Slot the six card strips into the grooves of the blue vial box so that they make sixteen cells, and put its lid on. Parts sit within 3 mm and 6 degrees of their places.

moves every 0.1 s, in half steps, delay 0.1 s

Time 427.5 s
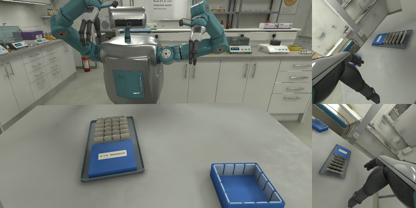C525 R433525462500600500479500402096t515488623i521606624m504606625e379514508 L541545461500600500521500598096t515512623i521394624m504394625e589537527

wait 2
R500502500 L500502500
Re496496501 Le502498499
Re495492503 Le504496499
R500500500e493488502 L500500500e504496499
Re493490502 Le505498497
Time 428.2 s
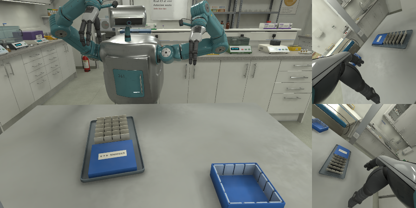C525 R434525462500600500479500402096t515488623i521606624m504606625e379513508 L541545461500600500521500598096t515512623i521394624m504394625e590537527

Re493486504 L501502498e505498497
R500502500e490484506 Le505500495
R500502500e490482506 Le504502493
Re490480506 Le503508488
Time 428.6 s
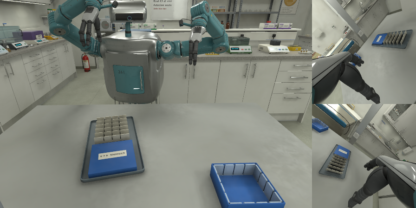C525 R433525462500600500479500402096t515488623i521606624m504606625e377510509 L541545461500600500521500598096t515512623i521394624m504394625e591536527

Re492480506 Le499518483
Re492480506 Le495520482
Re492480506 Le492522483
Re492478506 Le491516489
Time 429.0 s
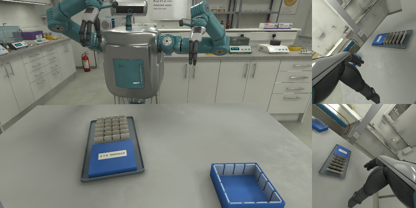C525 R433525462500600500479500402096t515488623i521606624m504606625e375506510 L541545461500600500521500598096t515512623i521394624m504394625e591539524

Re492478506 Le491512495
Re494478507 Le491506502
R500500500e494478507 Le492502506
Re494478507 Le493498509
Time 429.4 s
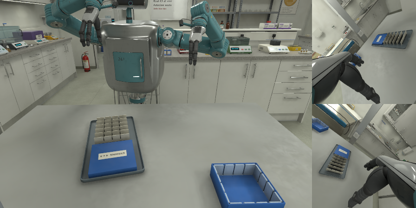C525 R434525462500600500479500402096t515488623i521606624m504606625e374501512 L541545461499600500521500598096t515512623i521394624m504394625e589542522

Re494480507 Le493496510
Re496482505 Le493494510
R500498500e496484505 L500498500e495494511
Re497486503 Le495494509
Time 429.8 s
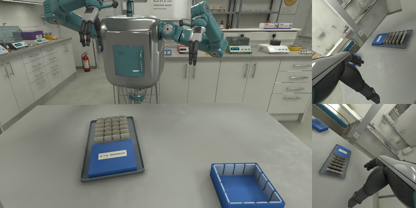C525 R434525462500600500479500402096t515488623i521606624m504606625e373496513 L541545461500600500521500598096t515512623i521394624m504394625e587542525

L500498500
R500498500e499492502 Le498496506
L500498500
hold
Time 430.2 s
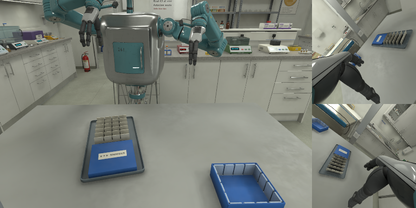C525 R433526462500600500479500402096t515488623i521606624m504606625e373494514 L541545461500600500521500598096t515512623i521394624m504394625e587541526

hold
hold
hold
B503505501
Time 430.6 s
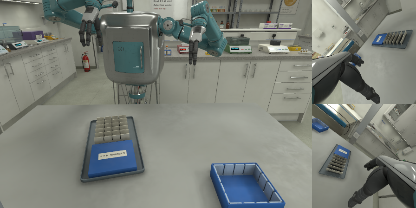C525 R434525462500600500479500402096t515488623i521606624m504606625e373494514 L541545461500600500521500598096t515512623i521394624m504394625e587541526

B509515504
B515526507
B521536509
B526544511
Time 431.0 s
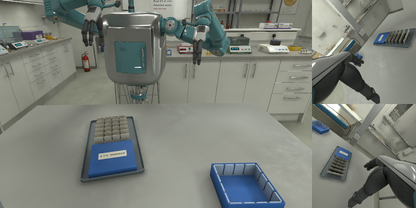C525 R439525458501600500480500402096t515488623i521606624m504606625e378494508 L547545458500600500520500598096t515512623i521394624m504394625e592540523

B529549513
B531553514
B532555514
B532555514
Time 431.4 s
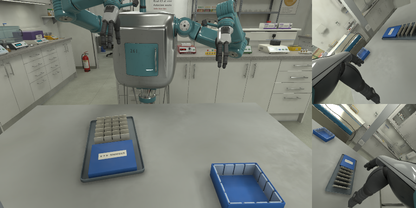C525 R462525440500600500484500401096t515488623i521606624m504606625e399494489 L570545444500600500516500599096t515512623i521394624m504394625e612540512

B530552514
B528547513
B524541511
B519533508
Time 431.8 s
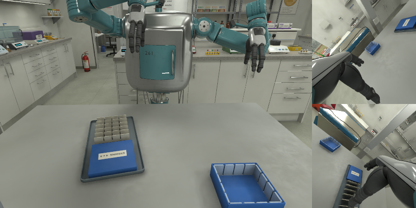C525 R488525422500600500488500401096t515488623i521606624m504606625e423494468 L595545431500600500512500599096t515512623i521394624m504394625e635540500

B514523506
B508513503
hold
hold
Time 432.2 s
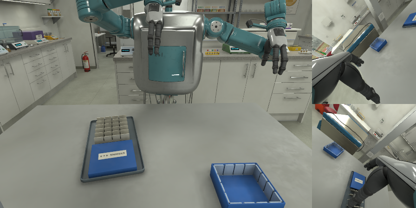C525 R501525414500600500490500401096t515488623i521606624m504606625e434494459 L608545425499600500510500599096t515512623i521394624m504394625e646540495

hold
hold
hold
hold
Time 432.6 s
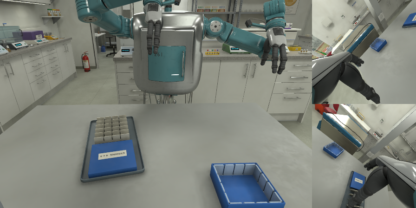C525 R500525414500600500490500401096t515488623i521606624m504606625e434494459 L607545425500600500510500599096t515512623i521394624m504394625e645540495

hold
E499500
E483505
E455513
E424522
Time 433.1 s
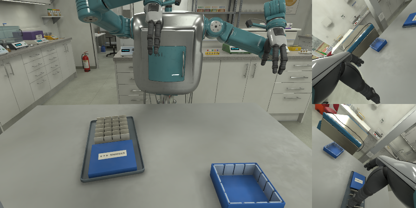C525 R500525414500600500490500401096t515488623i521606624m504606625e434494459 L607545425500600500510500599096t515512623i521394624m504394625e645540495

E406527
E408527
E432520
hold
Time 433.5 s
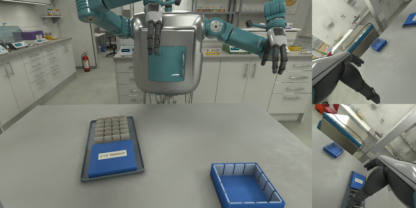C525 R500525414500600500490500401096t515488623i521606624m504606625e434494459 L607545425500600500510500599096t515512623i521394624m504394625e645540495

hold
hold
hold
hold
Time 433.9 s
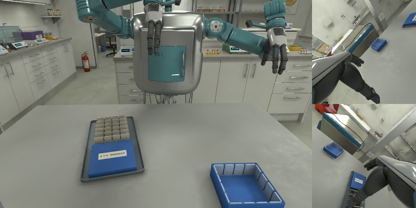C525 R500525414500600500490500401096t515488623i521606624m504606625e434494459 L607545425500600500510500599096t515512623i521394624m504394625e645540495

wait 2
R502502500
R504506502504500496500
R513514507507502487500
R521522510512504479500e490514499
R530530515519506470500e486518500
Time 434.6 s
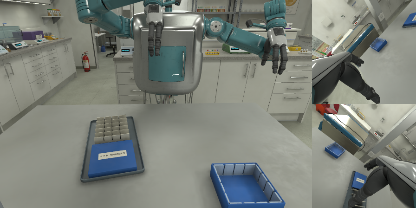C525 R502526415504600502489503401096t515488623i521606624m504606625e434495459 L607545425500600500510500599096t515512623i521394624m504394625e645540495

R539534522526508461500e486524498
R548538529531512452500e482534498
R552536532538518443500e476536501
R556528536547524436500e476544501
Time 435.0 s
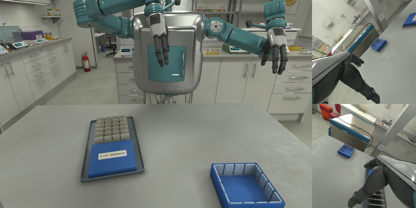C525 R511533420531593518487523404096t515488623i521606624m504606625e431500458 L607545425500600500510500599096t515512623i521394624m504394625e645541495

R559518540557530431500e472550503
R559506540568536428500e472550505
R554490532578544425500e469556510
R544478519590550423500e465562514
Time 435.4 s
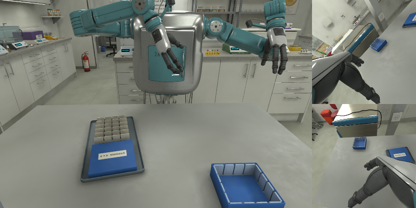C525 R525536428575555537489565424096t515488623i521606624m504606625e426510459 L607545425500600500510500599096t515512623i521394624m504394625e645540495

R530468501600556422500e466564518
R511466477612562423500e464566522
R491470455622564424500e465566526
R472476433624564423500e469566530
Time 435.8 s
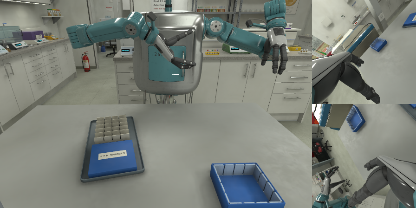C525 R532527428598484513518597485096t515488623i521606624m504606625e419522462 L607545425500600500510500599096t515512623i521394624m504394625e645540495

R464466416616560420500e483560524
R463440408595554415500e502554514
R461420404577550413500
R448424401571550415500
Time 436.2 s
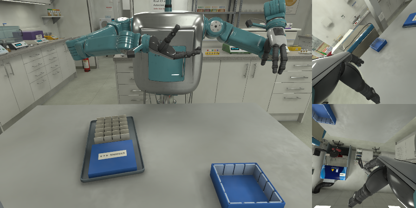C525 R525517409566450444573558535096t515488623i521606624m504606625e416534467 L607545425500600500510500599096t515512623i521394624m504394625e645540495

R430450401571548419500
R419484407573548421500e530546501
R414520417578546425500e532550502
R416552433581542430500e533548504
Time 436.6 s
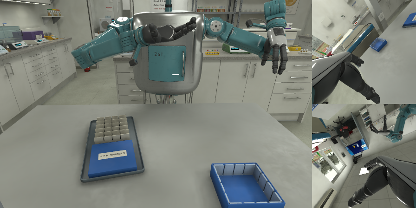C525 R509508387512468406598489516096t515488623i521606624m504606625e421543466 L607545425500600500510500599096t515512623i521394624m504394625e645540495

R424576450581538436500e531544507
R434594469580536441500e531542508
R446606488578532447500e531540508
R459610507577528453500e527536509
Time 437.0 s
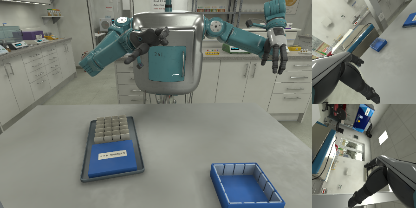C525 R491525376483528406580449470096t515488623i521606624m504606625e427552468 L607545425500600500510500599096t515512623i521394624m504394625e645540495

R464608522574526457500e523532511
R461598533570526462500e516526512
R454586539564526464500
R450574542557526469500
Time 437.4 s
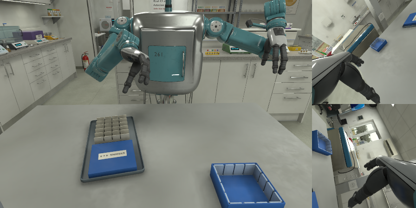C525 R483549381485577439554454429096t515488623i521606624m504606625e432559470 L607545425500600500510500599096t515512623i521394624m504394625e645540495

R450562540551526474500
R456550539546522479500
R464538536536518482500
R473528531529514487500
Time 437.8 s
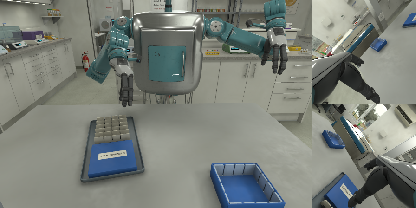C525 R474564391495596474532477408096t515488623i521606624m504606625e430562473 L607545425500600500510500599096t515512623i521394624m504394625e645540495

R481520524523510489500
R488512516515508494500
R493506509
hold
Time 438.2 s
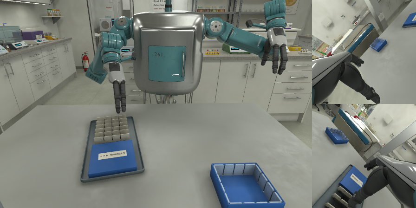C525 R469569397502600491522491403096t515488623i521606624m504606625e429563475 L607545425500600500510500599096t515512623i521394624m504394625e645540495

R500500500500500500500
hold
hold
R496520498t500504501i500495501m500495500 L485516478t500496501i500505501m500505500
R492542497t500510501i500490501m500489500 L468532453498498500500t500490501i500510501m500511500
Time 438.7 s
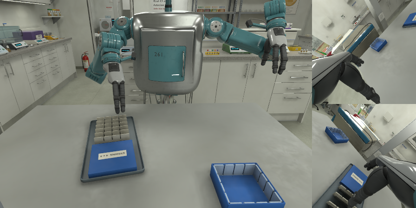C525 R469569398502600492522491403096t515488623i521606624m504606625e429563475 L607545424500600500510500599096t515512623i521394624m504394625e645540495

R485562494t500511501i500488501m500488500 L454544435496496500500t500489501i500512501m500512500e481506454
R483566492t500512500i500488500m500488500 L445550426496496500500t500488500i500512500m500512500e462532436
R483570494t500512500i500489500m500488500 L441552420496496500500t500488500i500511500m500512500
R485568494t500512500i500489500m500488500 L438554419496496500500t500488500i500511500m500512500
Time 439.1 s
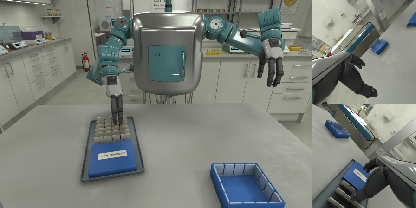C525 R466582396502600492522492403075t515501624i521591626m504592625e428567479 L597555411500600499508501600075t515499624i521409626m504408625e642542486

R487560495t500513500i500488500m500488500 L438556417496496500500t500487500i500511500m500512500
R489550495t500512500i500488500m500488500 L438556415494496501500t500488500i500512500m500512500
R494530497t500511500i500488500m500488500 L440554416494496501500t500489500i500512500m500512500
R498512498t500510500i500488500m500488500 L440554418496496498500t500491500i500512500m500512500
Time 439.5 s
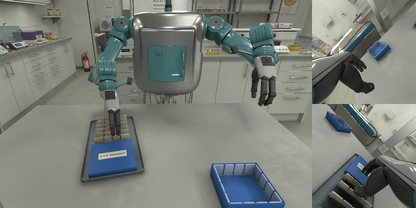C525 R464594395502600492522492403046t515516624i521576626m504577625e427571484 L585566393499600497505503600046t515484624i521423626m504423625e628551472

Rt500509500i500487500m500488500 L441556420496496498500t500491500i500506500m500505500
Rt500510500i500489500m500488500 L440558418494496501500t500497500i500505500m500505500
Rt500510500i500494500m500495500 L440558418494496501500t500497500
Rt500504500m500499500 L440558418494496501500m500501500
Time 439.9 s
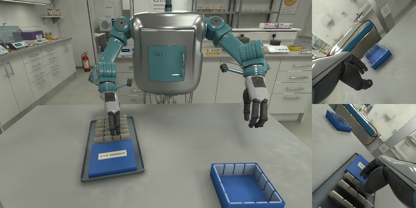C525 R463594395502600492522491403020t515527625i521562626m504563626e427571484 L573578376500600495502505600029t515476624i521432626m504432625e614556462

Rt500506498i500494498m500497499 L441554420t500491498i500507498m500503499
Rt500501500i500499500m500497500 L443550424496496498500t500499500i500501500m500501500
Rt500505499i500496499m500498499 L452544435494496499500t500499500i500499500
Rt501511497i500493498m500497499 L462538448
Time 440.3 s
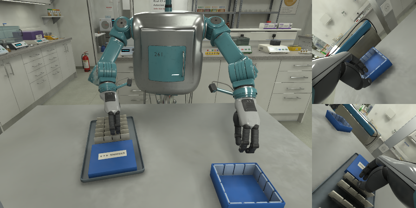C525 R463594395502600492522491403012t515533624i521559625m504560625e427571484 L561589360500600493499507600021t515471624i521436625m504434625e596555453

Rt500500501i500501500m500500501 L476524469
Rt500501500i500501500m500499500
Rt499495502i500506502m500501501
Ri500503501
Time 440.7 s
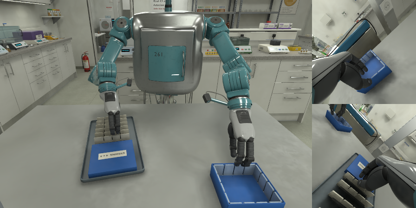C525 R463594395502600492522491403007t516536624i521557625m504559625e427571484 L557593355500600492499508600024t515473624i521434625m504434625e587553449

Rm500501500 L500502500
L500514500
L500526502
L500532502
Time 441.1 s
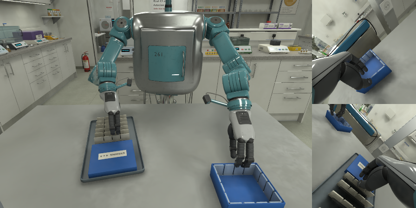C525 R463594395502600492522491403011t515534624i521560625m504560625e427571484 L557595355500600491499509600024t515473624i521434625m504434625e587553450

L498530502
L498524502
L498518502
hold
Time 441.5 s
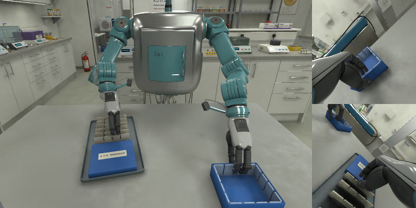C525 R463594395502600492522491403011t515534624i521560625m504560625e427571484 L557600355500600491499509600024t515473624i521434625m504434625e586555451

hold
hold
Lt500496500i500505500m500505500
hold
Lt500496500i500505500m500505500
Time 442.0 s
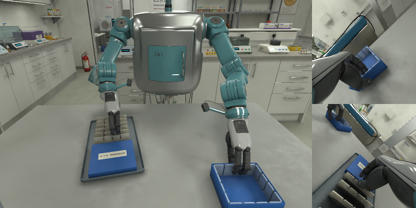C525 R463594395502600492522491403011t515534624i521560625m504560625e427571484 L557601355500600491499509600020t515471624i521436625m504436626e586556451

Lt500496500i500505500m500505500
Lt500496500i500505500m500505500
Lt500496500i500505500m500505500
Lt500496500i500506500m500506500
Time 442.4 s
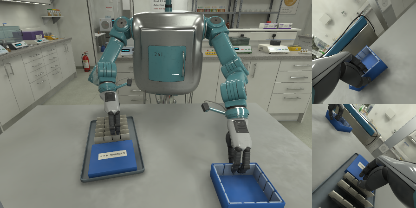C525 R463594395502600492522491403011t515534624i521560625m504560625e427571484 L557601355500600491499509600009t515466624i521442626m504442626e586556451

Lt500496500i500506500m500506500
Lt500498500i500506499m500501499
Lt500494498i500503498m500501498
L500502500t501488496i499506497m500503498
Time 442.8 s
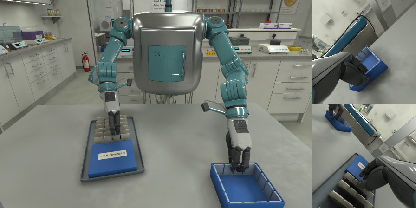C525 R463594395502600492522491403011t515534624i521560625m504560625e427571484 L557601355500600491499509600004t515465625i521446626m504446626e586556451

Lt501483494i499508496m500505498
Lt501485494i499509496
Li499510496m500506498
Lt502485495
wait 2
L491500523
L479498547
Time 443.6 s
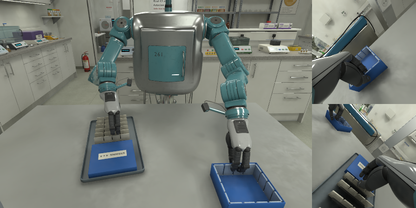C525 R463594395502600492522491403011t515534624i521560625m504560625e427571484 L557601355500600491499509600002t515463624i520446625m504446626e586556451

L469498564
L464500571e524534530
L458502575e520532530
L461500579
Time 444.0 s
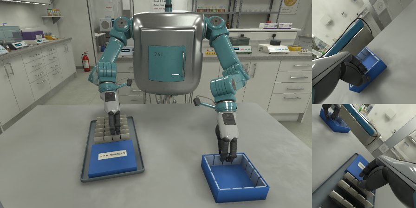C525 R464594395502600492522491403011t515534624i521560625m504560625e427571484 L551601367500600491499509600002t515463624i520446625m504446626e591563457

L461500583
L461502583
L461502581
L461500579
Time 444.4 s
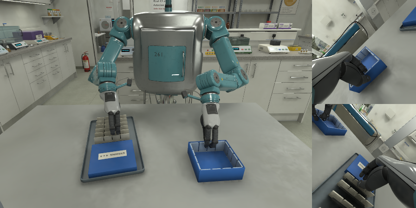C525 R463594395502600492522491403011t515534624i521560625m504560625e427571484 L543601384500600491499509600002t516463624i520446625m504446626e594570464

L457500579
R500502500 L455502580e488522521
R500516500 L458502575t500485494m501505497e488518519
R500532500 L465502566
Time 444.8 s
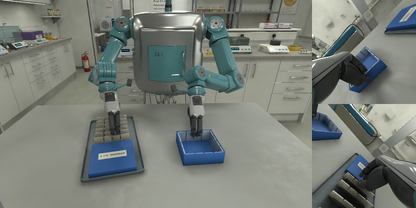C525 R463594395502600492522491403011t515534624i521560625m504560625e427571484 L534601401500600491499509600002t516463624i520446625m504446626e593575470

R500532500 L470502558
R500524500 L477502547
R500514500 L487500528
hold
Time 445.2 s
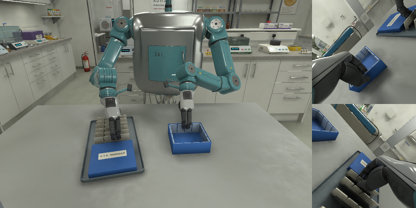C525 R463600395502600492522491403011t515534624i521560625m504560625e428573486 L528601413500600491499509600002t515463624i520446625m504446625e590579474

hold
hold
Rt500506500i500495500m500495500 Lt500493498i500505498m500503499
Lt500499500i500500501m500500501
Ri500494500m500495500 Lt500501500i500499500m500499500
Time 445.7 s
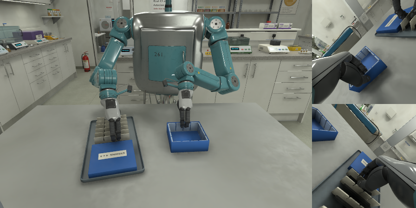C525 R463601395502600492522491403010t515535625i521559626m504559625e428573486 L528601415500600491499509600002t515463624i520446625m504446625e590579474

Rt500505500i500494500m500495500 L500502500t500501500i500498500m500498500
Rt500504500i500495500m500495500 Lt500502499i500498499m500497499
Rt500505498i500497498m500500499 Lt500502500i500497500m500497500
Rt501507497i499497497m500500498 Lt500509500i500491500m500491500
